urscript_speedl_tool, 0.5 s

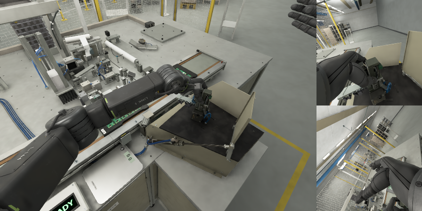R 280 93 348, -88 -15 46, 44 12 89, 81, tips 13 -10 103, 18 89 104, 3 89 105, -11 90 102, -24 88 86. L 174 430 445, 50 86 -14, -46 13 -88, 17, tips 12 -20 105, 17 -54 105, 3 -45 105, -10 -49 101, -23 -53 92. Camera 558, 0 73 69, 100 0 0

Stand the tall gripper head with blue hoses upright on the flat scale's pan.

speedl(in_tool([0.000, 0.000, 0.000, 0.00, 0.00, 0.00]), a=5) # right
rq_move(0) # right
set_thumb([0.000, 0.000, 0.000]) # right
set_index([0.000, 0.000, 0.000]) # right
set_middle([0.000, 0.000, 0.000]) # right
set_ring([0.000, 0.000, 0.000]) # right
set_little([0.000, 0.000, 0.000]) # right
speedl(in_tool([0.032, -0.007, -0.055, 0.00, 0.00, 0.00]), a=5) # left
rq_move(250) # left
set_thumb([0.002, -0.018, -0.013]) # left
set_index([-0.001, 0.010, -0.005]) # left
set_middle([0.001, 0.003, -0.001]) # left
set_ring([0.000, 0.002, -0.001]) # left
set_little([-0.001, 0.006, -0.001]) # left
